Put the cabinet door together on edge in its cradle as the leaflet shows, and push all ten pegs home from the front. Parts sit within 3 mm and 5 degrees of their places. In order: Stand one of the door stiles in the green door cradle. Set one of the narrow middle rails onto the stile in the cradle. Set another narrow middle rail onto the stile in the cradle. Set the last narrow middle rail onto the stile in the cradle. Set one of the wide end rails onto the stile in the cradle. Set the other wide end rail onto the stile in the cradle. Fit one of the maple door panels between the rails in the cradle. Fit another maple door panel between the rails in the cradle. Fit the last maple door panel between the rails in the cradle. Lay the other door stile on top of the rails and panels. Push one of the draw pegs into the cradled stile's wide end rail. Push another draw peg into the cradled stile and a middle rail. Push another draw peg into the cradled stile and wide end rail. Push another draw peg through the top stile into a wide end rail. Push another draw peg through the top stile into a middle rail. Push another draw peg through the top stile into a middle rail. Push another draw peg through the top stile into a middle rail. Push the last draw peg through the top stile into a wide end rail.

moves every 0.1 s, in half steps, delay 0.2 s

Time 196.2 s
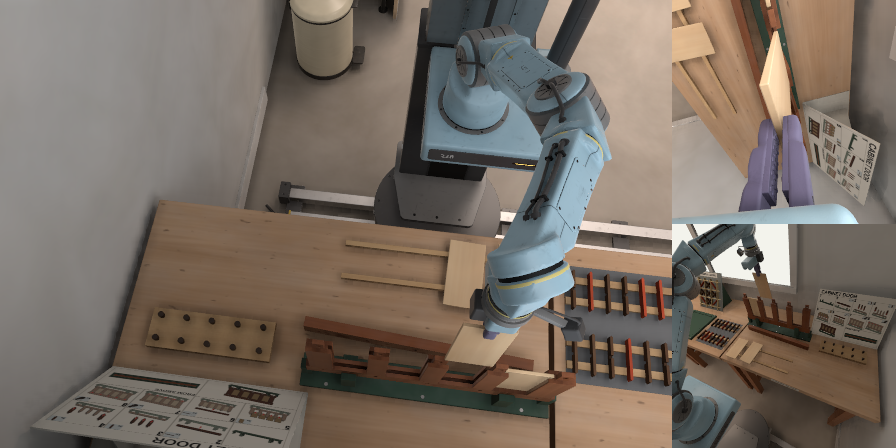C566 R551718307497599487487487402005e582693385

hold
R497504499
R498498501
R502494499
R506492500498500501500
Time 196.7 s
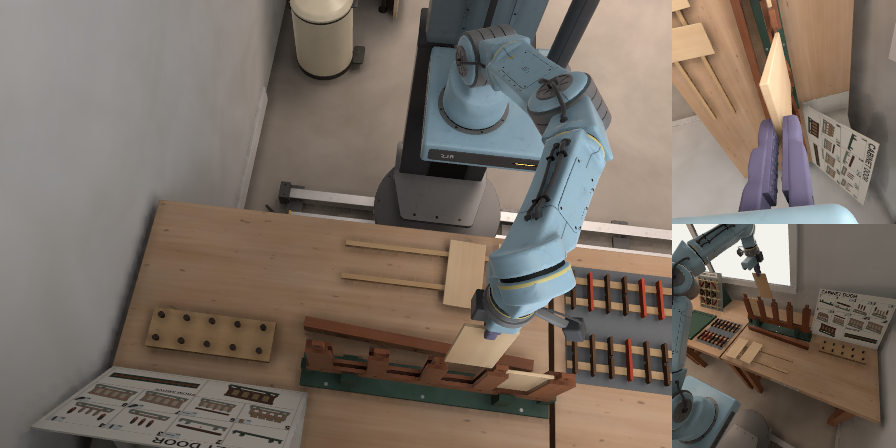C566 R551718307497599488487487402005e581693385

R506494500
R503496501500500500500
hold
hold
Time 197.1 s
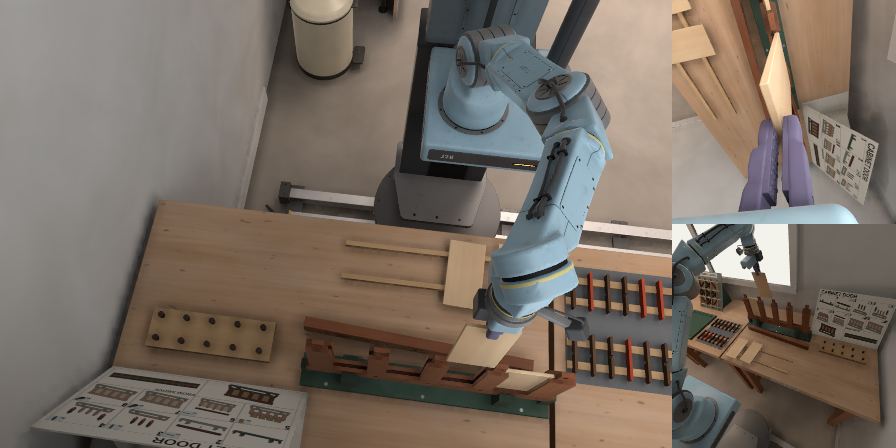C566 R552717307497599487487487402005e582693385

hold
hold
R502500499
hold
hold
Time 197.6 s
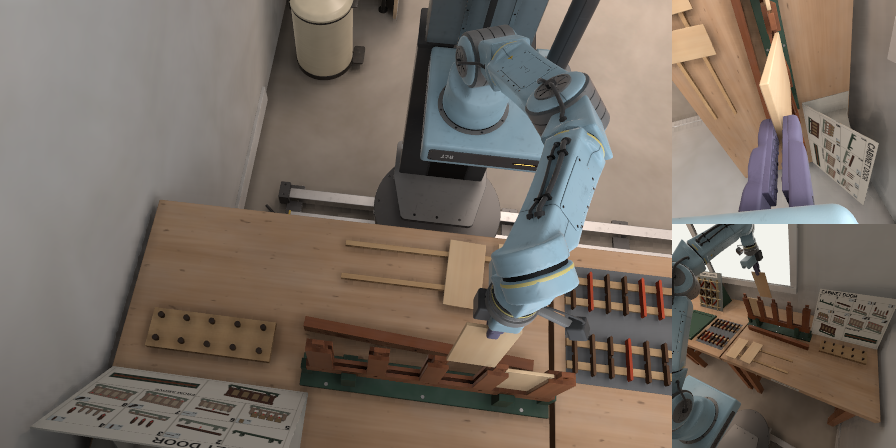C566 R552717307497599487487487402005e581693385

hold
R498500501499500498500
R497502499500500496500
R496502500500500496500
R496502500500500496500
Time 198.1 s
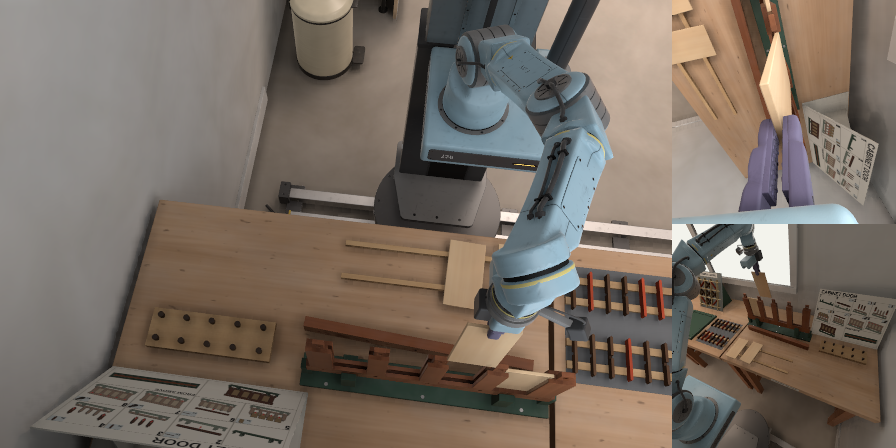C566 R552717307498599487487487402005e581693385

R498504501501500497500
R497508499
R499512498502498499500
R499512498
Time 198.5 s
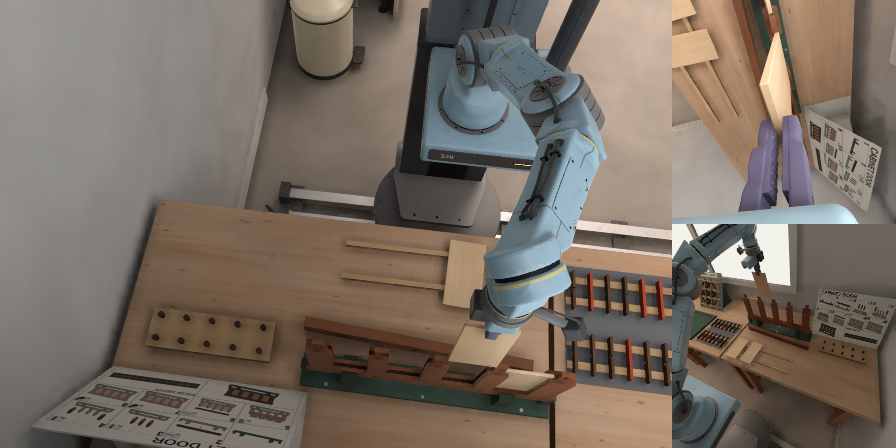C566 R551718307500599488487488402005e580694384

hold
hold
hold
R499512498502502499500
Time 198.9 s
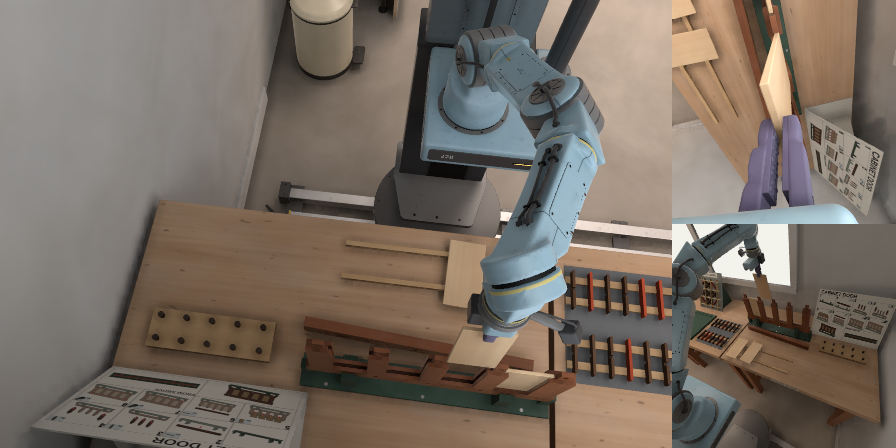C566 R551720306501599489487489401005e580694384

R500522496504502500500
R500526494506500500500
R500520496
R499516496504500499500e500516489
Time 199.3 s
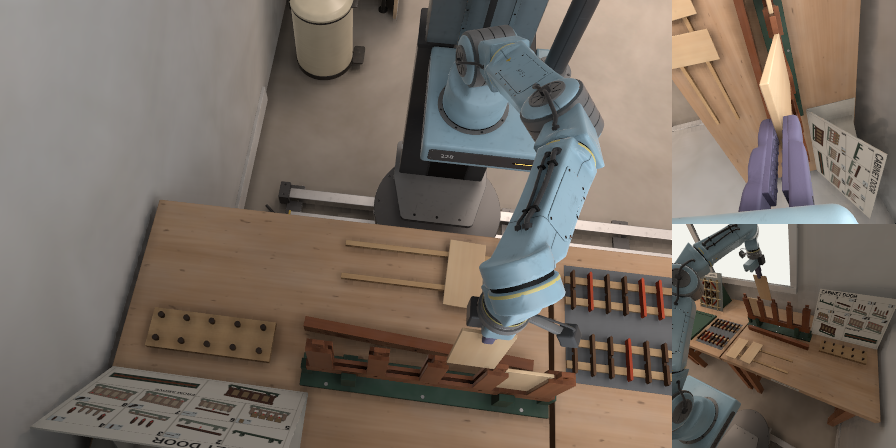C566 R551723306501600491487491401005e579696382

R500514496
R500514496502500499500
R499510498502500499500
R499506498
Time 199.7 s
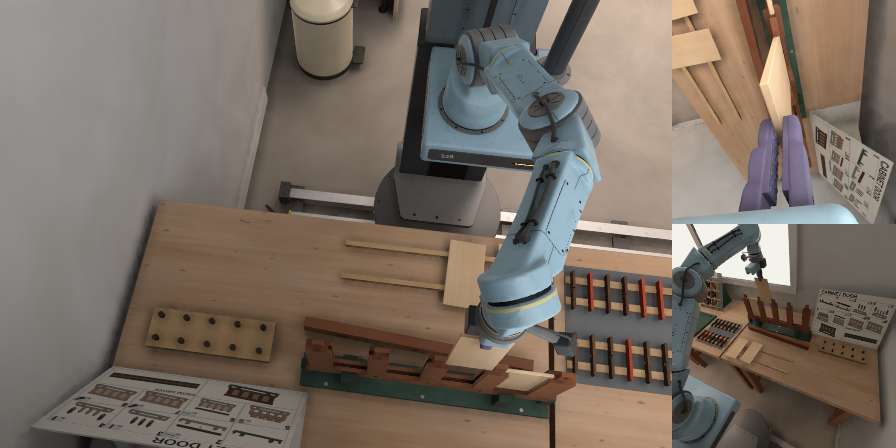C566 R551727305501600494487494401005e580699380

R499504498
hold
hold
R500520496504500500500
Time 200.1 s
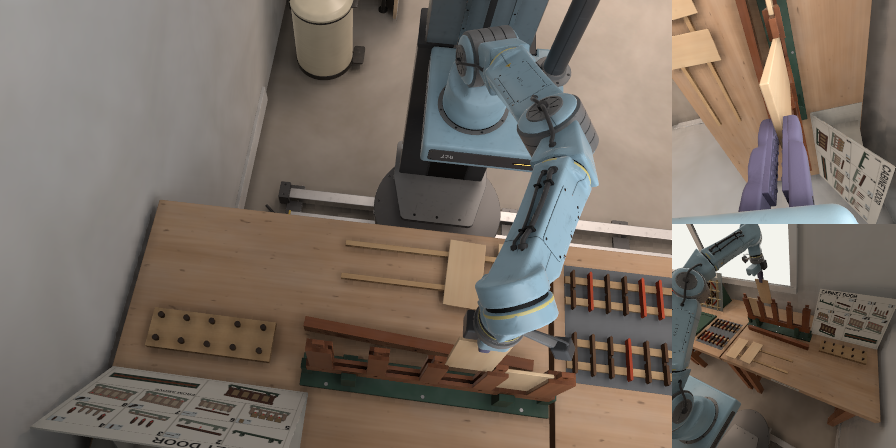C566 R551728304502600494487495401005e579699380

R499542492506500500500
R498562490506500498500
R500572496504500499500
R503578497504500500500
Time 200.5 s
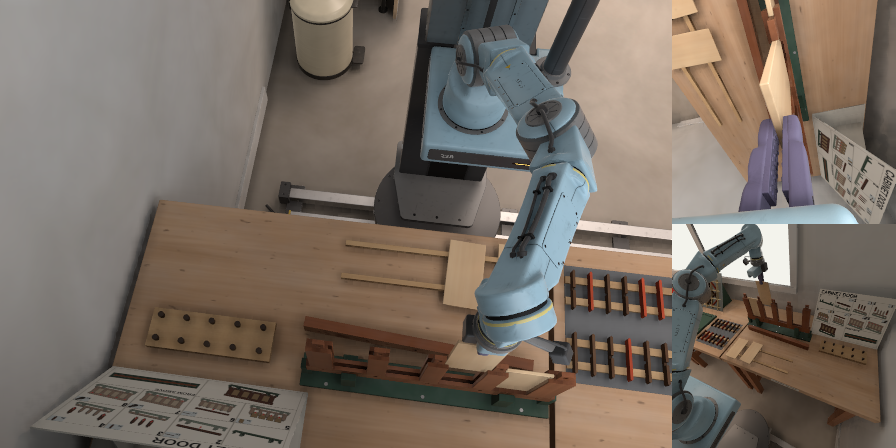C566 R551734303502600497487498401005e580703378

R501578497
R499576498
R500570500
R502552499e518522491
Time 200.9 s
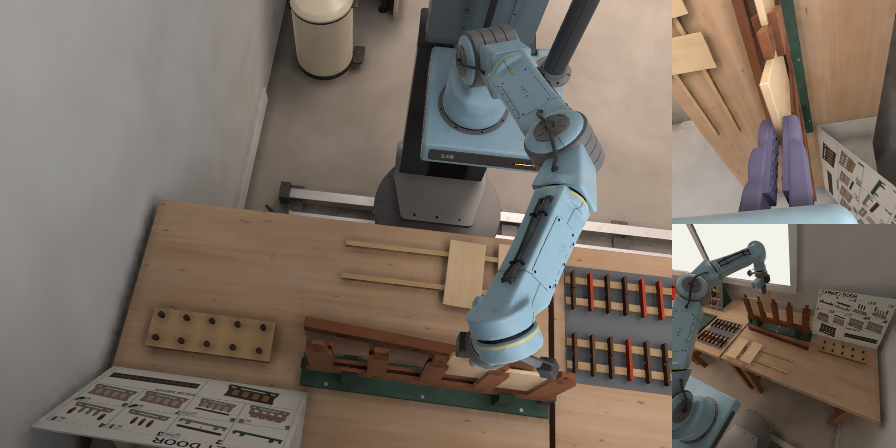C566 R551751302502600500487500401005e585707376

R502536499
R503524501
R501520502
R500512500
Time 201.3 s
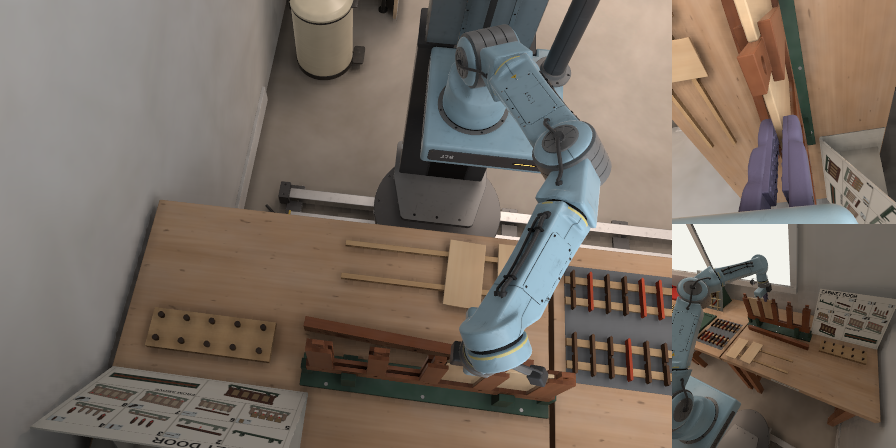C566 R551761302501600500487500401005e588711374

hold
R502508499502500499500
R502508499
hold
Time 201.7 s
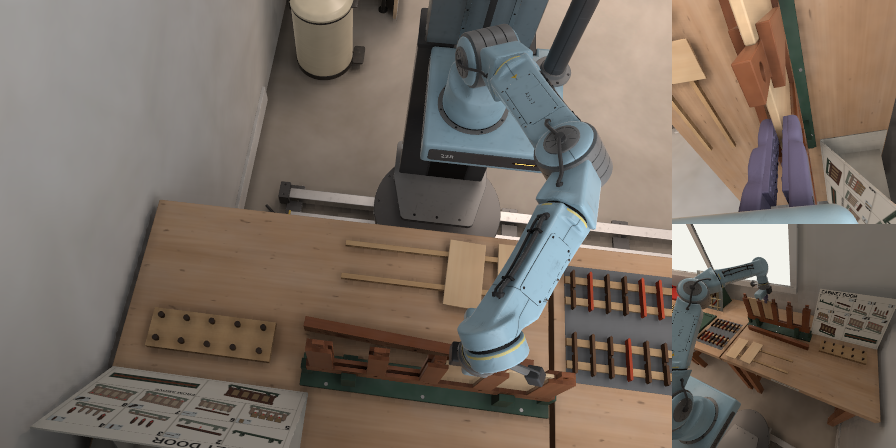C566 R551762302502600500487500401005e588711374

R502508499502500499514
R502508499502500499510
hold
hold
hold
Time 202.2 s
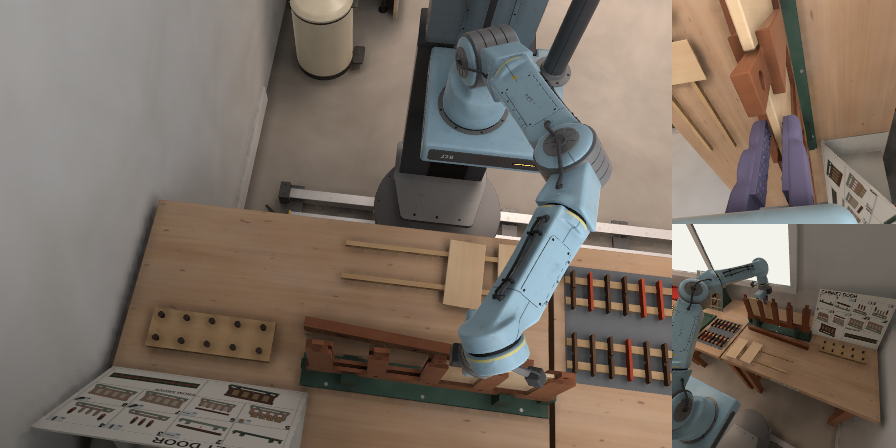C566 R552764302502600501487501401016e588712374

hold
hold
R499496498
R499490496
R499476496
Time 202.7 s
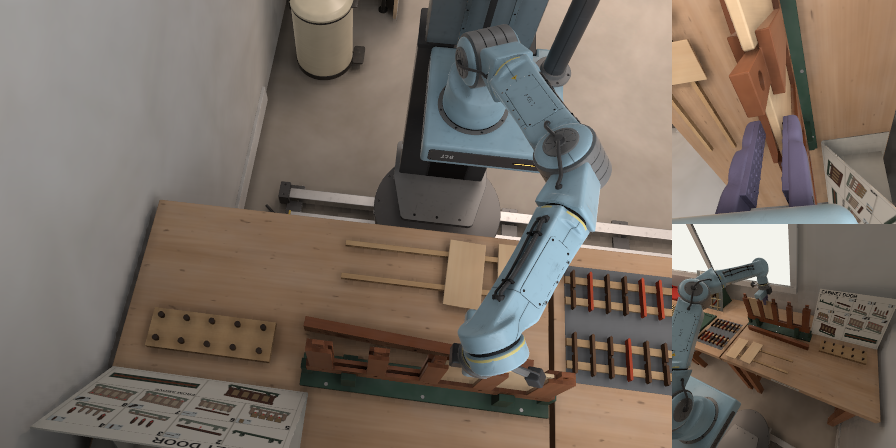C566 R551763302502600501487501401016e588712374

R499462498
R500450500
R500446500
R498452501
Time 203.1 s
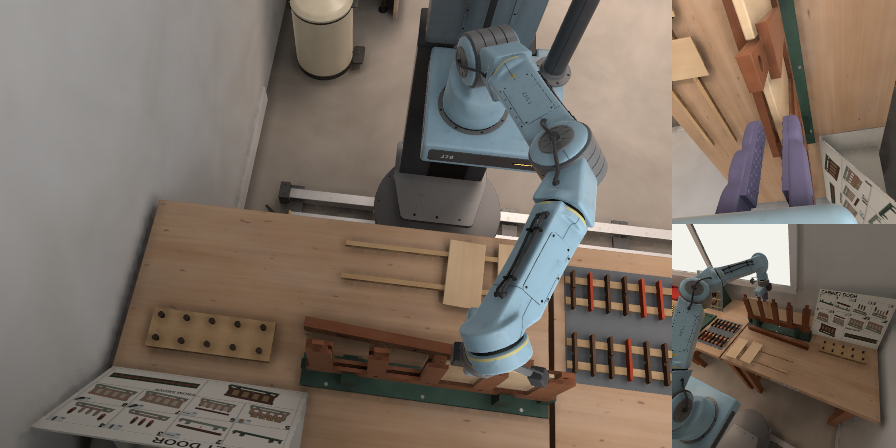C566 R551756302502600500487501401016e585709375

R498468501
R500484500
hold
hold
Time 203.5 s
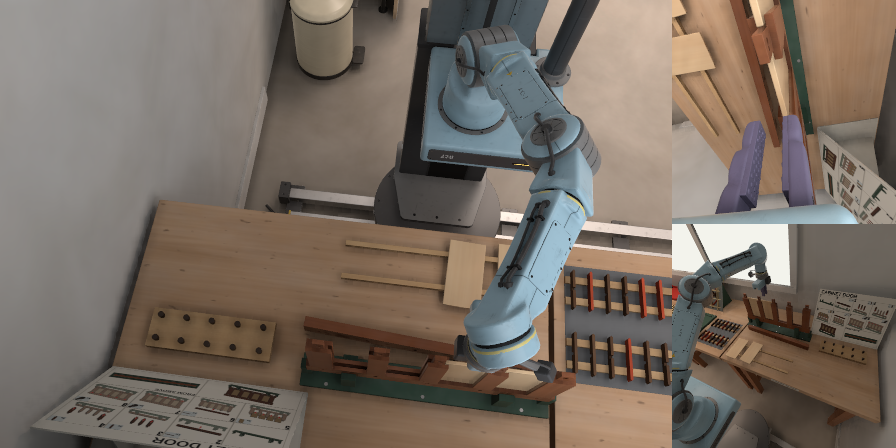C566 R551748302502600501487501401016e582707375

hold
B500498500
B501490500
B501479500
B500467500
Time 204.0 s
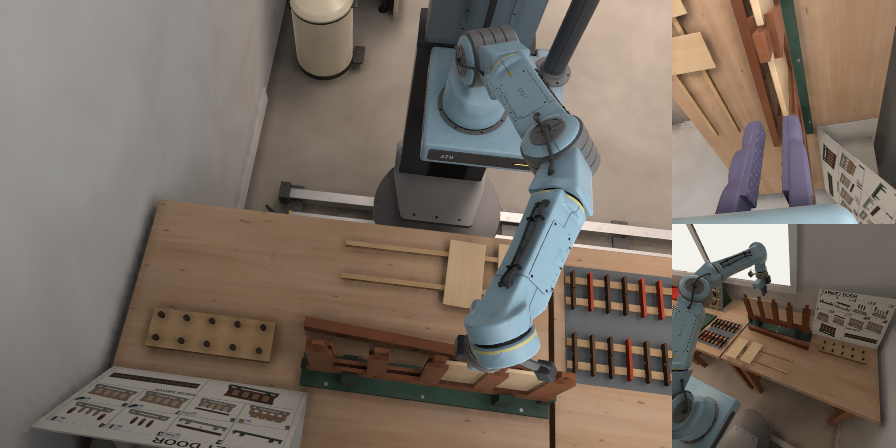C566 R550748302502600500487501401016e580707375

B500457500
B500449500
B500444501
R500500500 B500439501
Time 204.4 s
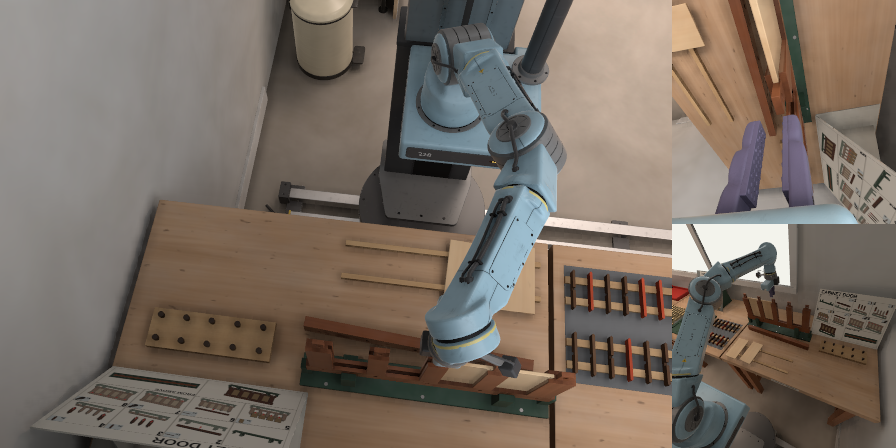C566 R532748304502600501487501401016e563707378

B500436500
B501436500
B501438500
B500441501
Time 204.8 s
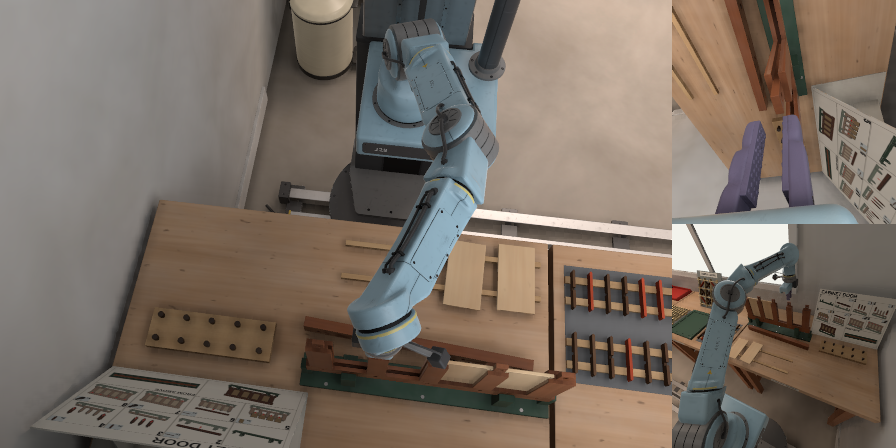C566 R505748308502600500487501401016e536707381

B499448500
B500455500
B501465500
B500475500
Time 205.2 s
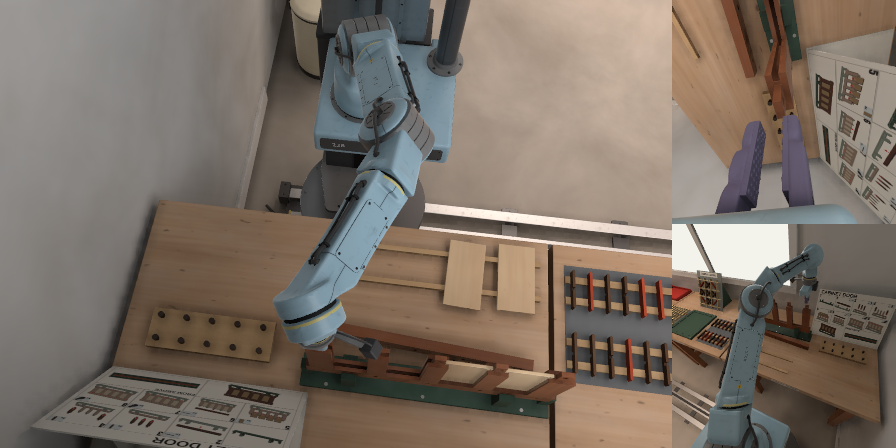C566 R482748311502600500487501401016e513707384

B500486500
hold
hold
hold
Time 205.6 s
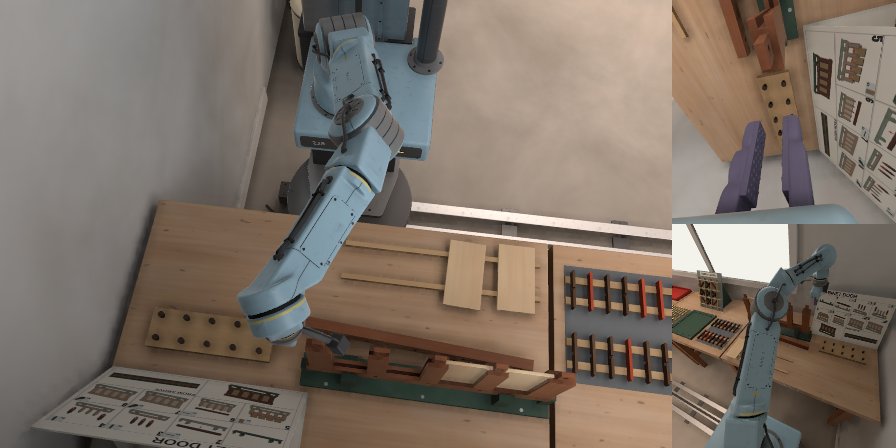C566 R475748311502600501487501401016e506707385

hold
hold
hold
R505500507504494500497
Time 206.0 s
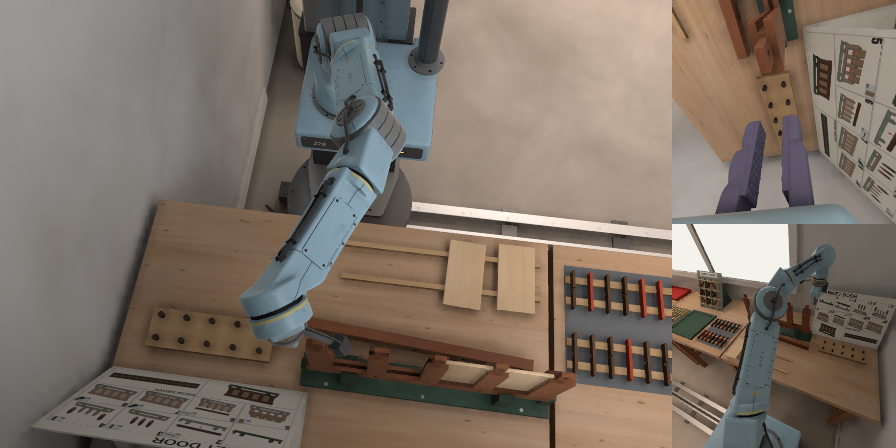C566 R476748311502600501487501401016e507707385

R511502513511486502500
R520502518518478504500
R522504524521474505500
R522504526524472506500
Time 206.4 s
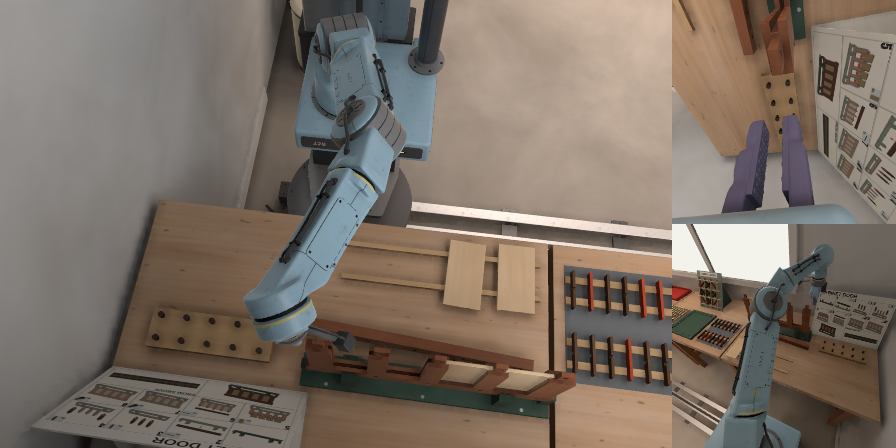C566 R478748315499599510499510401013e507708385

R525502527526470505500
R524502525526470505500
R525502527526470505500
R525502527526470505500
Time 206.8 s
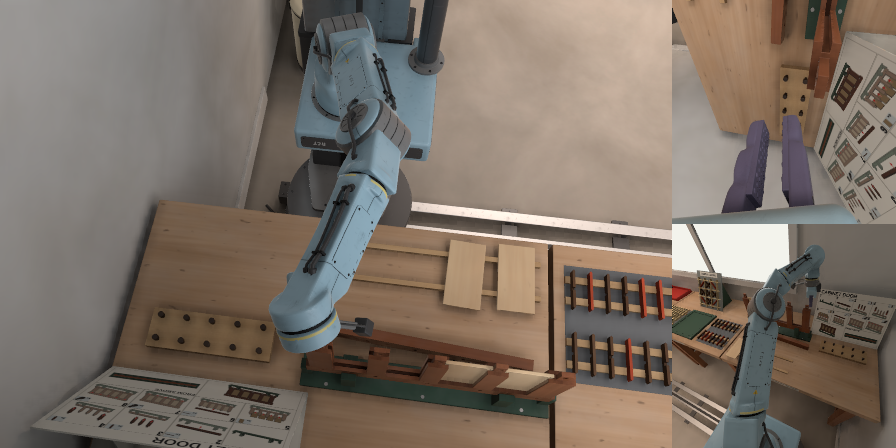C566 R483749320492597525517526405013e509709384

R524502525525470504500
R522502526524470506500
R521500526524470506500
R524500525526470505500
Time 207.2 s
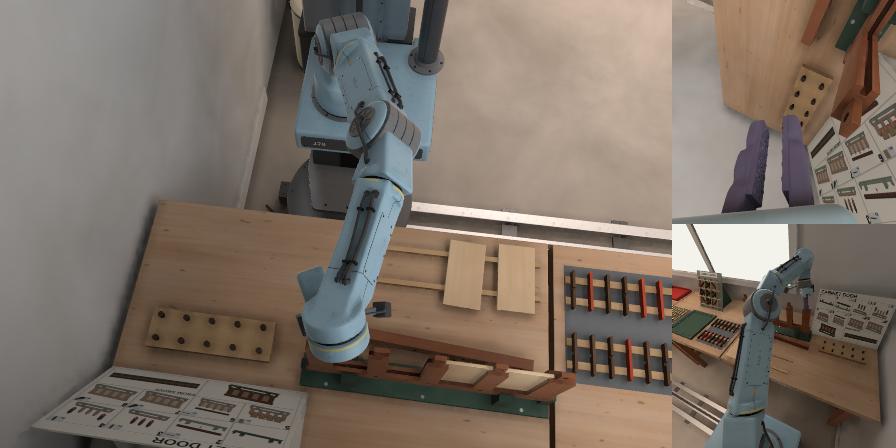C566 R488749325480590538536543417013e514710385

R522502524526472505500
R522502526526470505500
R524500525524470506500
R524500523524470506500
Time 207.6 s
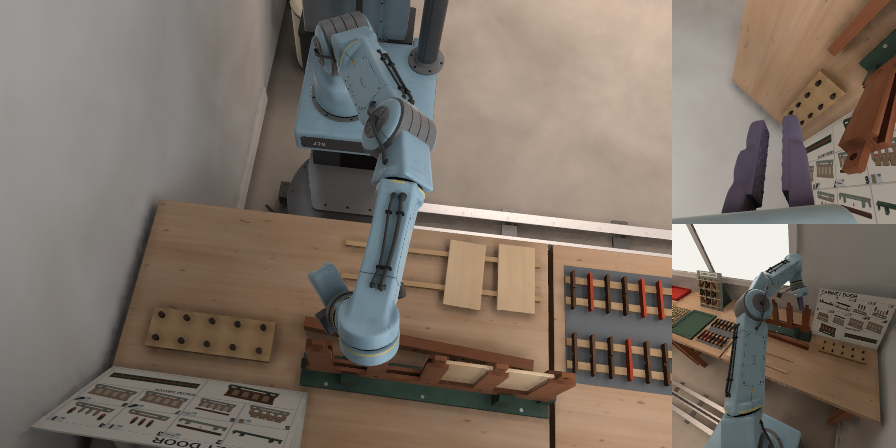C566 R492750331467581548551558436013e521710386

R523500521524472506500
R521500522526472505500
R522500524526470505500
R522502524526470505500
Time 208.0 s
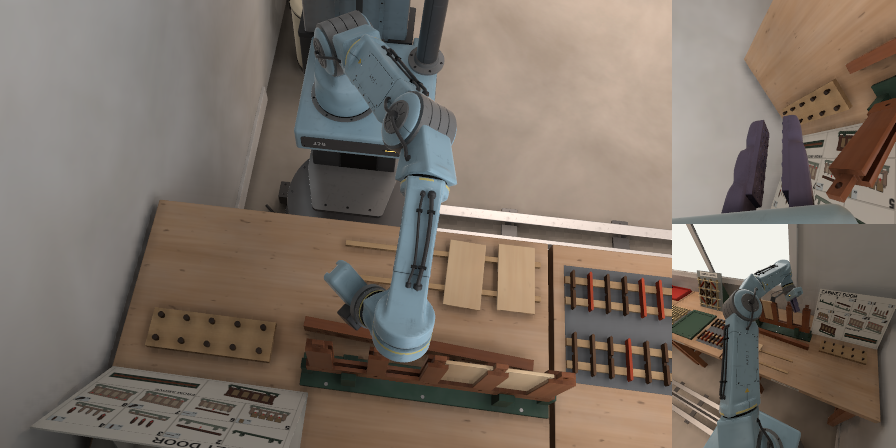C566 R497749336452570553559570460013e529709389

R523500521524470506500
R523500521524470506500
R523500521524472506500
R523502521526472505500
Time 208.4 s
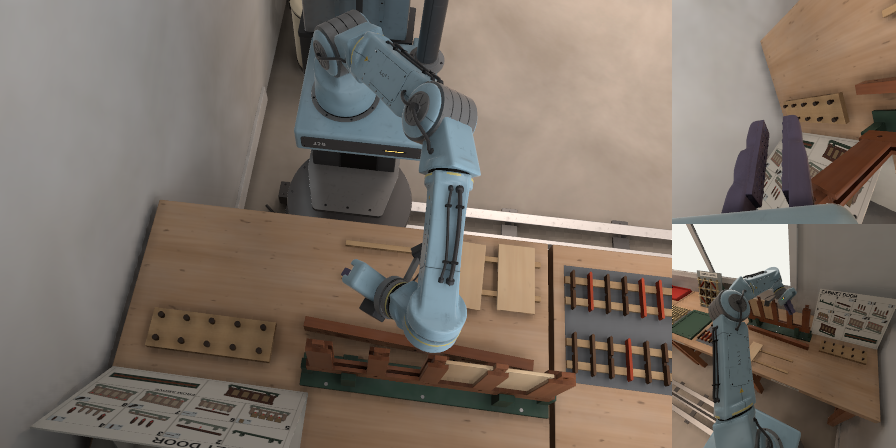C566 R502750341437558552562578488013e538707394

R522502519526472505500
R522502519526472507500
R522504519526472507500e542502527
R525506521527474509500e542504527
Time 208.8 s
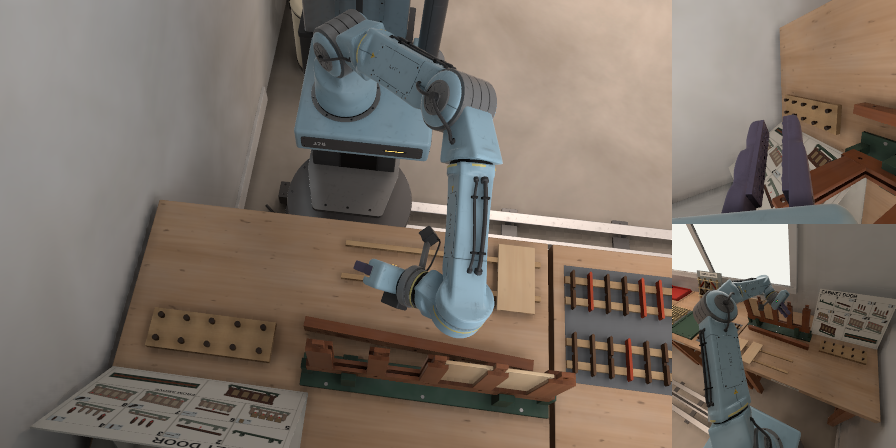C566 R507750345424545547558580516013e546706400

R525506521527474509500
R524506519529474508500
R522506518529476508500
R523508517528476511500
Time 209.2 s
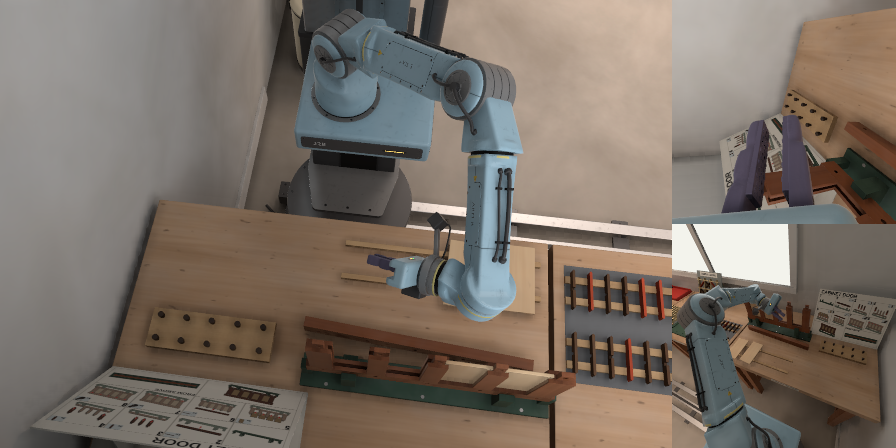C566 R512751350413531538547577543013e554706406

R524510519528478511500
R524510519530478512500
R523510517530478512500
R523512517530478512500
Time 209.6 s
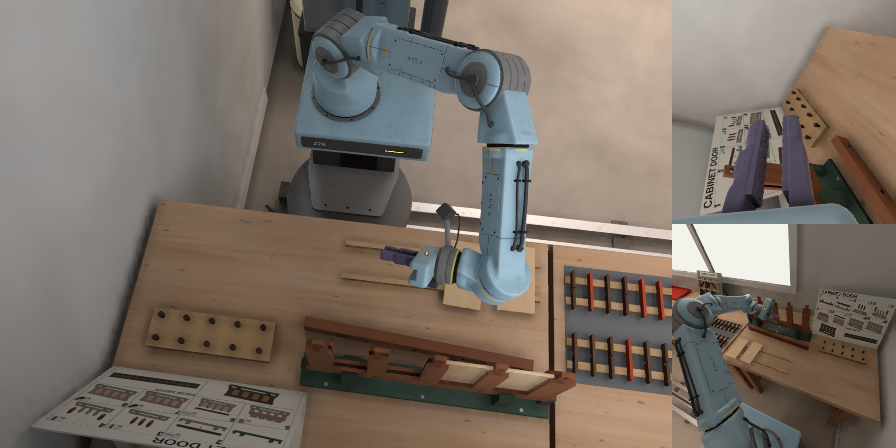C566 R517753354405516527531569566013e560707411

R523512517528480513500
R523514517529480515500
R523514517529480515500
R523516517530480517500
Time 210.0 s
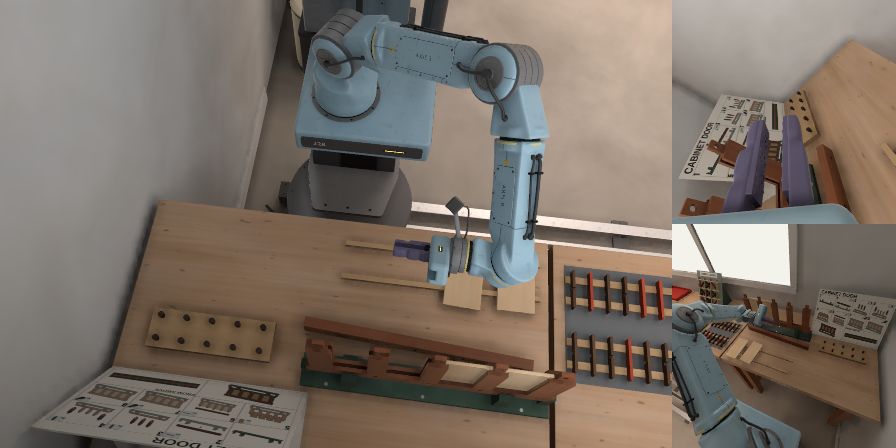C566 R522756358401502514513555583013e567709417

R523516517530482517500
R523518515530482517500
R523518515530482517500
R523518515530484519500
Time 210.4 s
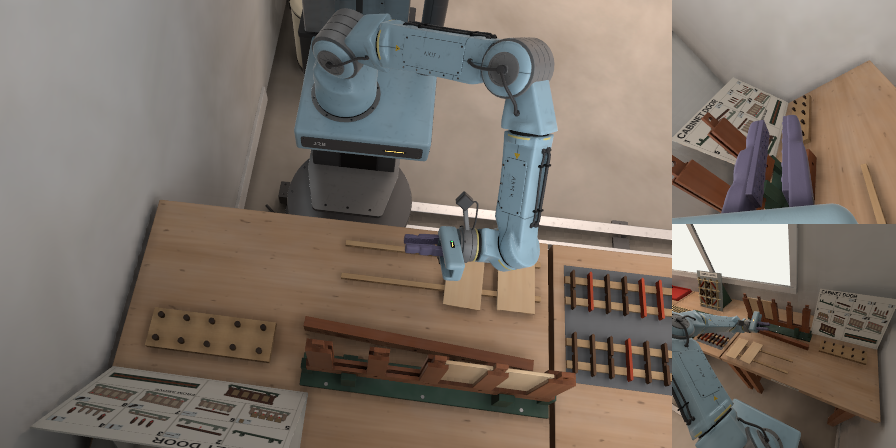C566 R526760361401488498494535593013e573712422

R525520514529484519500
R522520513529484519500
R522520513529484519500
R523522515529484519500
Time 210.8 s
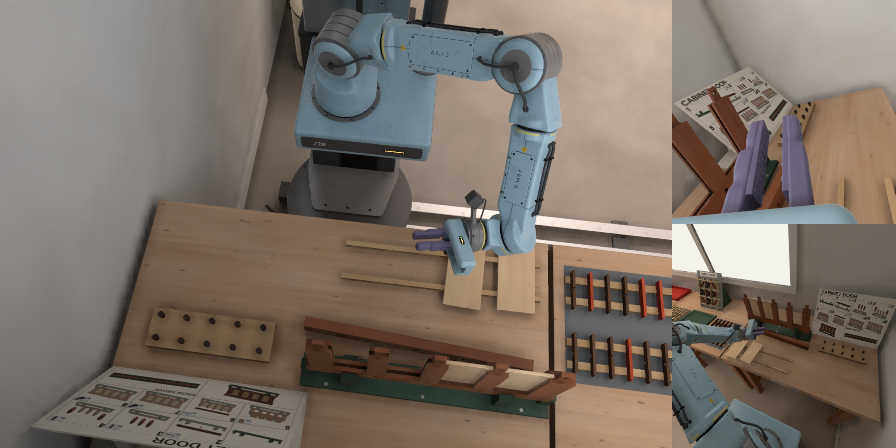C566 R531764364405475482478512597013e579717428

R525522514529484519500
R525522514529484519500
R524522512530484519500
R524522512529486519500
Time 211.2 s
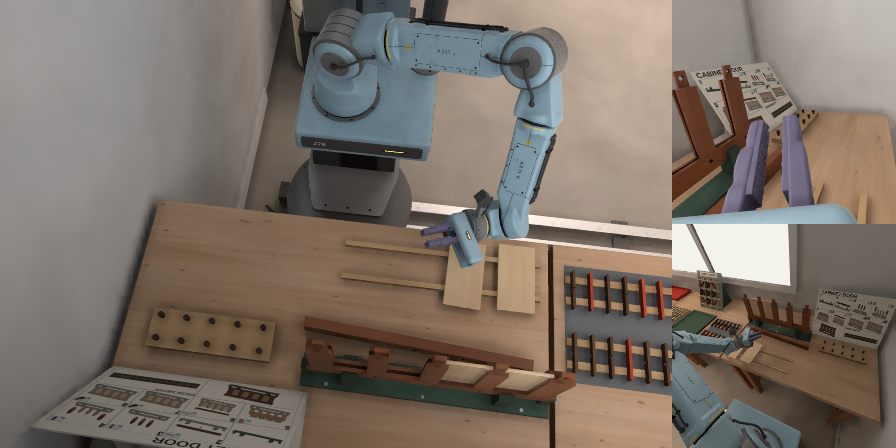C566 R537769367413467464466487593013e584721434

R525524514529484521500
R525524514529484519500
R525522514529484519500
R525524514529484519500
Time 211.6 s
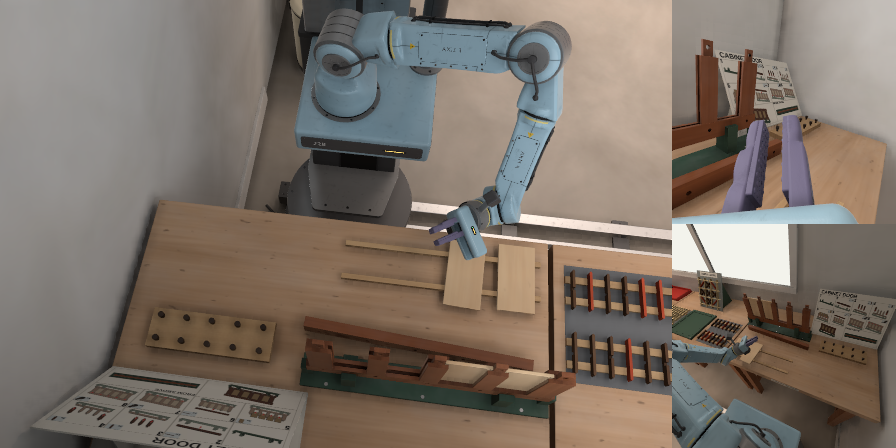C566 R542774370423465447460462583013e588724440

R525524514531484520500
R525524514529486519500
R525526514529484519500
R525526514529484519500
